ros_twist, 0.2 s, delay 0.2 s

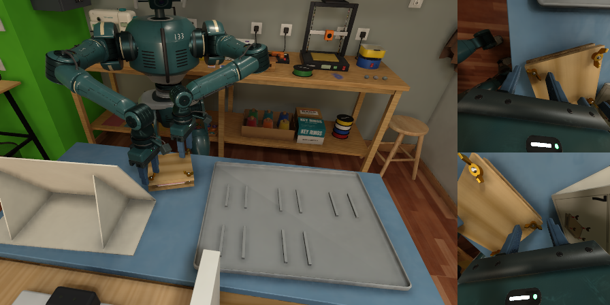R 552 -98 58, 2 0 -100, 85 -53 2, 52. L 437 28 59, 0 0 -100, 86 -52 0, 52. Base. Camera 1229 -26 620, -78 21 -59, 25 97 3

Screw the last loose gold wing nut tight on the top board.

right_twist: {linear: {x: 0.001, y: 0.002, z: 0.001}, angular: {x: -0.01, y: -0.01, z: 0.20}}
right_gripper: {position: 0.052}
left_twist: {linear: {x: -0.001, y: 0.000, z: -0.001}, angular: {x: 0.00, y: -0.01, z: 0.23}}
left_gripper: {position: 0.052}
cmd_vel: {linear: {x: 0.000, y: 0.000}, angular: {z: 0.00}}
